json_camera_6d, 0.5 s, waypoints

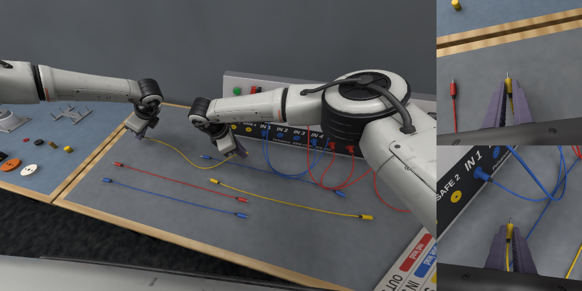R 94 27 590, 52 44 73, 19 78 -60, 12. L -317 -44 632, -49 39 78, 34 -74 58, 12. Base. Head 6 50. Camera 507, 0 -65 -76
{"right": {"position": [0.094, 0.027, 0.590], "rotation": [0.831, -0.448, -0.328, 0.185, 0.780, -0.597], "gripper": 0.012}, "left": {"position": [-0.317, -0.044, 0.632], "rotation": [-0.803, -0.549, -0.232, 0.337, -0.739, 0.583], "gripper": 0.012}, "base": [0.000, 0.000, 0.000], "head": [0.101, 0.864]}

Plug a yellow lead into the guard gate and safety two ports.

{"right": {"position": [0.097, -0.002, 0.562], "rotation": [0.793, -0.580, -0.185, 0.484, 0.785, -0.387], "gripper": 0.000}, "left": {"position": [-0.228, -0.062, 0.593], "rotation": [-0.718, -0.691, -0.087, 0.619, -0.690, 0.375], "gripper": 0.000}, "base": [0.000, 0.000, 0.000], "head": [0.101, 0.864]}
